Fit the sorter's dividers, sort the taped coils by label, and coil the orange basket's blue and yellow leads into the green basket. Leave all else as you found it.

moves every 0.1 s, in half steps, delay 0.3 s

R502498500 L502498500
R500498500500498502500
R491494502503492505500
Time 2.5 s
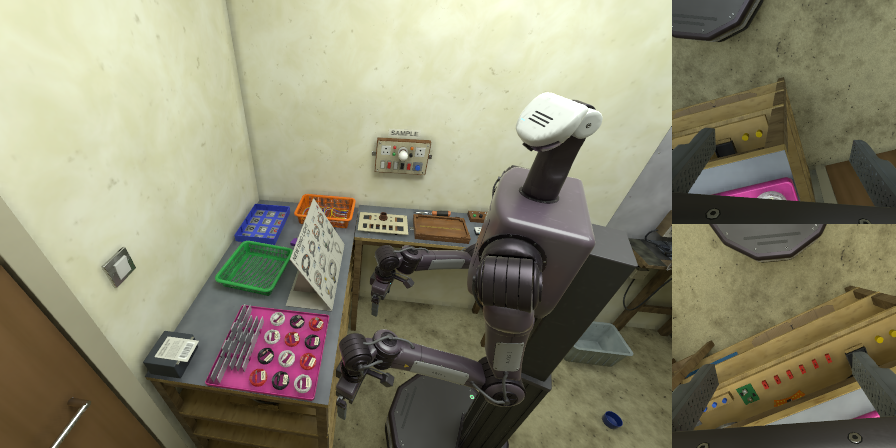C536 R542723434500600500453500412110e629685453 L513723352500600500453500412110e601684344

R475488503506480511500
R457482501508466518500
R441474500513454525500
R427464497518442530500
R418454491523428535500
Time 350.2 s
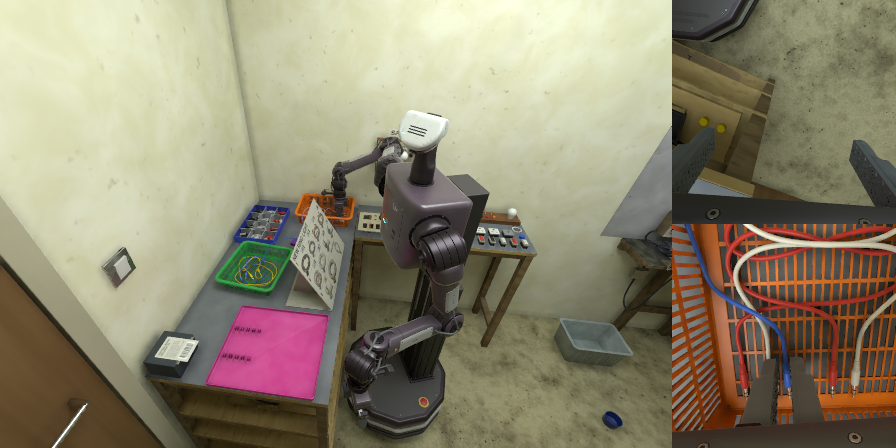C536 R505749605500600500507500600010e564639588 L518747357500600500520500402110e590708406

R494498489473500501500
R495498487471500502500
R495498487471500502500
R494498489473500503500
R496500491475500503500
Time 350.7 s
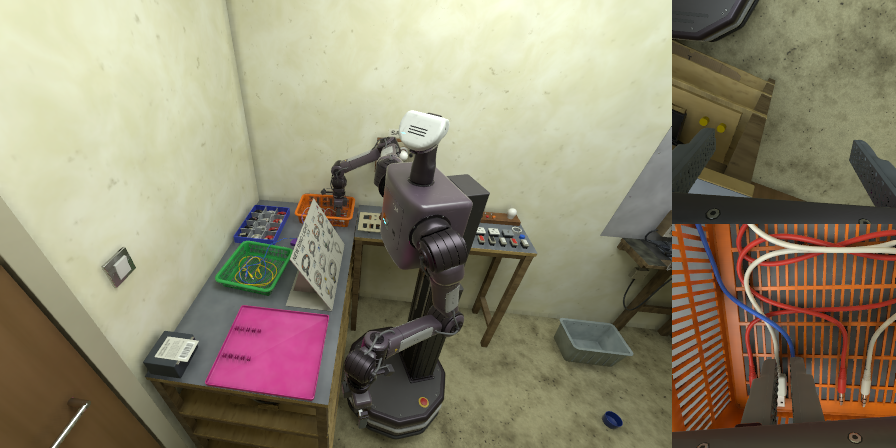C536 R503749603499599483507517598010e559639589 L518747357500600500520500402110e590708406

R497500495477500501500
R498502498
R500506498496500501500e482494500
R503506496e485488501
R502502498
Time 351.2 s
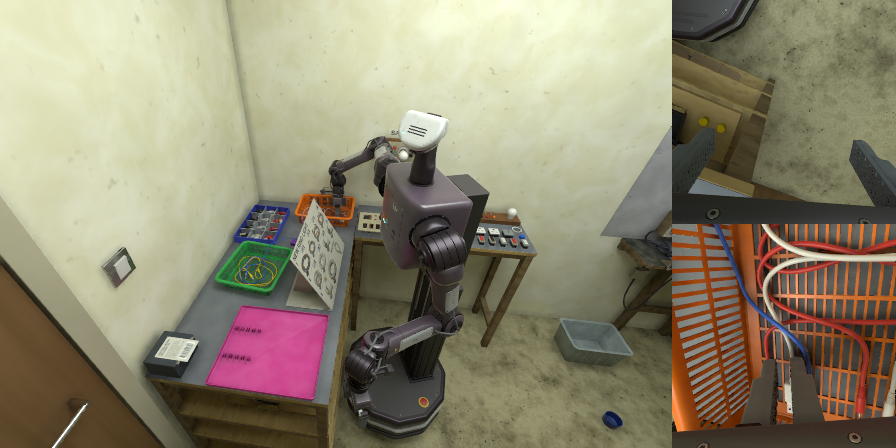C536 R501750601497592460506540591010e549639590 L518747357500600500520500402110e590708406

R502500502
R503500505
R502500509502500498500
R502498511506500499500
R504498511508500500500e502492498
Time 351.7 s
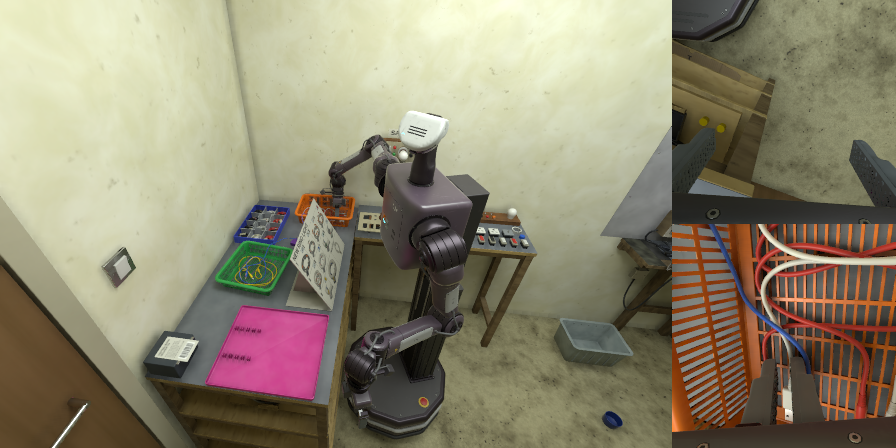C536 R501751601497591459506541591010e547638590 L518747357500600500520500402110e590708406

R505498507510500500500
R505494503516500499500
R506486499521500498500
R508486502523500499500
R509490508525500499500
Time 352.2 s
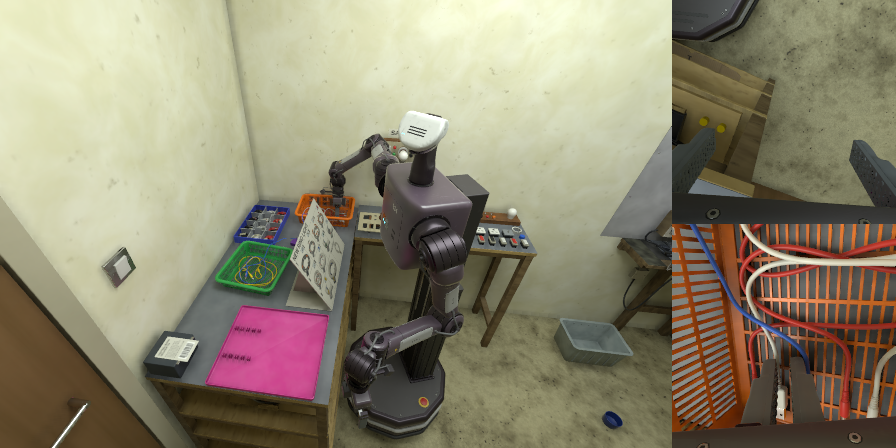C536 R502751604498594466506534594010e550636590 L518747357500600500520500402110e590708406

R509494514525500499500
R509498514525500499500
R508500512523500499500
R509500508520500500500
R505500503512500500500
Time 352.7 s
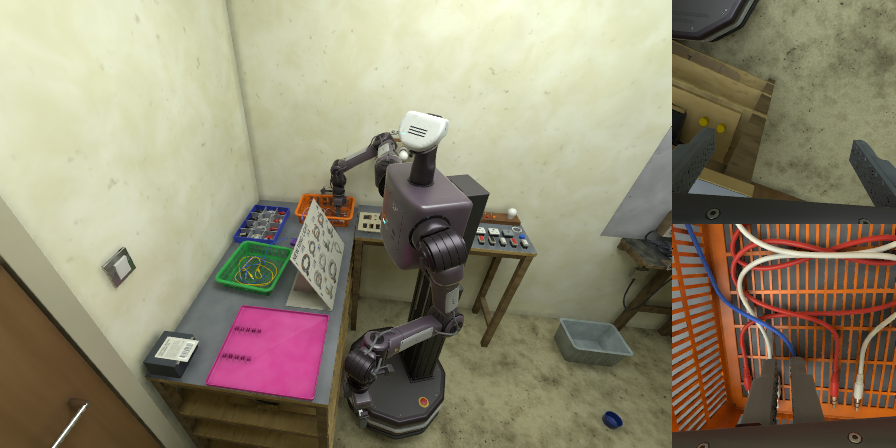C536 R503749607499599488507512599010e558634589 L518747357500600500520500402110e590708406

hold
hold
hold
hold
hold
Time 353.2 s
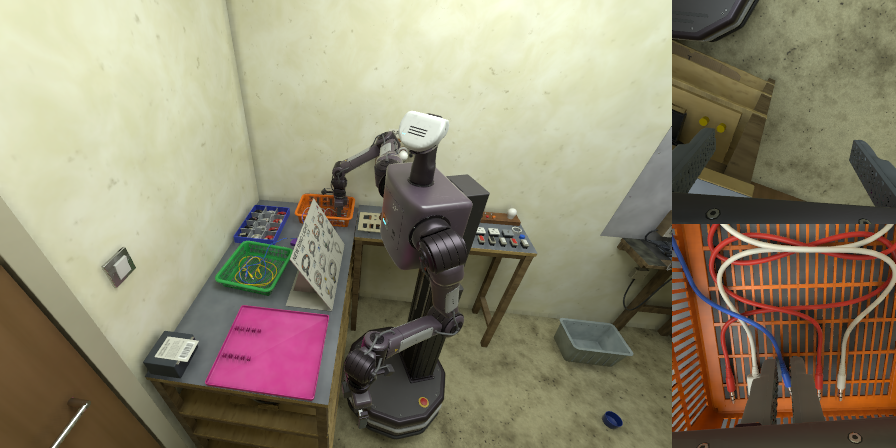C536 R504749608500600500507500600010e560633589 L518747357500600500520500402110e590708406

R504498499
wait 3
R500500498500490500500
R498500498500480500500
R497502495500478500500e492506500
R497504495500478500500
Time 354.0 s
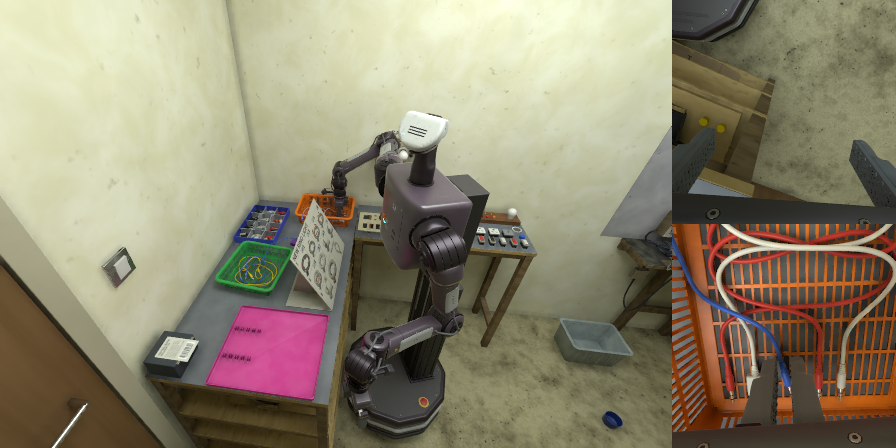C536 R505749608500600500505500600010e560633589 L518747357500600500520500402110e590708406

R498508498500486500500
R502510498
R502510500
R502508498
hold
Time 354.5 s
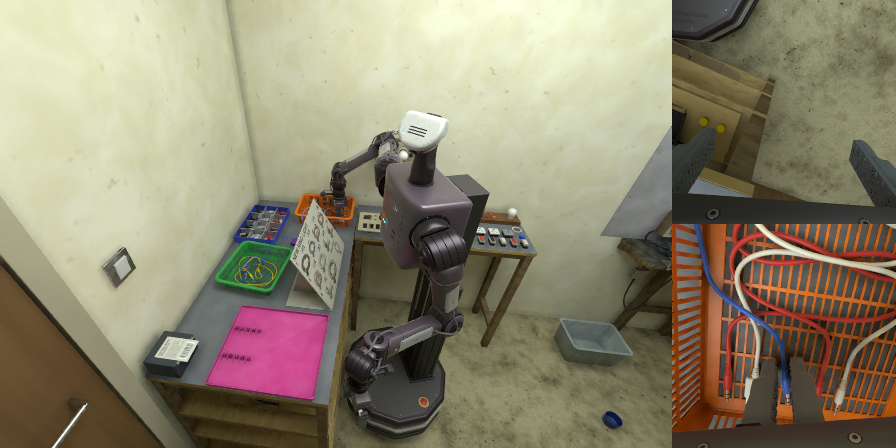C536 R504751608500600500488500599010e557634590 L518747357500600500520500402110e590708406

hold
R502498500502500500490
hold
hold
hold
